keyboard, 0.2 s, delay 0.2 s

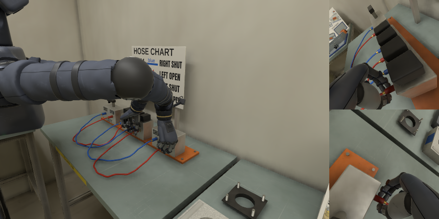R 0 399 709, -33 86 37, 53 50 -69, 10, tips 15 34 125, 24 60 125, 6 58 126, -10 40 66, -21 39 60. L -148 397 858, 7 100 -4, 77 -8 -64, 10, tips 15 -34 125, 24 -59 126, 7 -58 126, -10 -41 66, -21 -39 59. Base. Camera 465, 0 31 95, 100 -1 0

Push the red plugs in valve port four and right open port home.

R> d2 r1 w3 x10 thumb 4 27 -18 index -2 -16 -7 middle -1 -15 -9 ring 0 0 -2 little 0 0 -1 L> d2 w3 x10 thumb 4 -30 -17 index -3 16 -8 middle -1 15 -8 ring 0 0 -2 little 1 0 -2
